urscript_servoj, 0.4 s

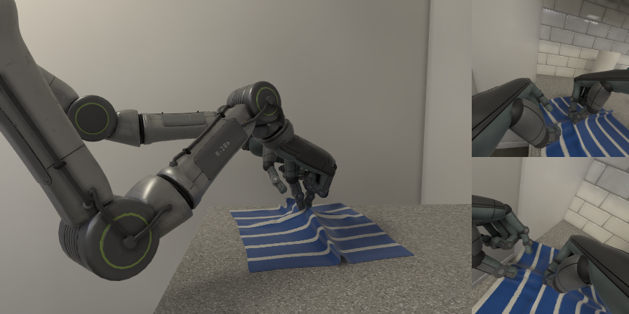R joints 19 3 104 -9 -86 39, 668 -255 46, 11 19 -98, 85 -53 0, 0, tips 18 46 149, 21 60 149, 8 54 74, -12 51 67, -26 49 61. L joints 47 -11 45 55 -59 -20, 703 -189 63, -33 -64 -70, -81 57 -14, 21, tips 18 -29 148, 18 -83 149, 7 -51 88, -12 -48 78, -25 -46 71. Torso joints 896. Camera 68 -789 309, 61 77 -20, 78 -63 -5
servoj([0.3281, 0.0595, 1.8212, -0.1596, -1.4937, 0.6883]) # right
rq_move(255) # right
set_thumb([0.018, 0.046, 0.149]) # right
set_index([0.021, 0.060, 0.149]) # right
set_middle([0.008, 0.054, 0.074]) # right
set_ring([-0.012, 0.051, 0.067]) # right
set_little([-0.026, 0.049, 0.061]) # right
servoj([0.8168, -0.1955, 0.7789, 0.9544, -1.0267, -0.3530]) # left
rq_move(209) # left
set_thumb([0.018, -0.029, 0.148]) # left
set_index([0.018, -0.083, 0.149]) # left
set_middle([0.007, -0.051, 0.088]) # left
set_ring([-0.012, -0.048, 0.078]) # left
set_little([-0.025, -0.046, 0.071]) # left
set_torso([0.896])

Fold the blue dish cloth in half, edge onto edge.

set_thumb([0.020, 0.074, 0.138]) # right
set_index([0.025, 0.033, 0.137]) # right
set_ring([-0.012, 0.051, 0.066]) # right
set_little([-0.026, 0.049, 0.060]) # right
servoj([0.8151, -0.1988, 0.6628, 1.0990, -0.9578, -0.5502]) # left
rq_move(222) # left
set_thumb([0.018, -0.033, 0.148]) # left
set_index([0.018, -0.080, 0.148]) # left
set_middle([0.007, -0.052, 0.089]) # left
set_ring([-0.012, -0.048, 0.079]) # left
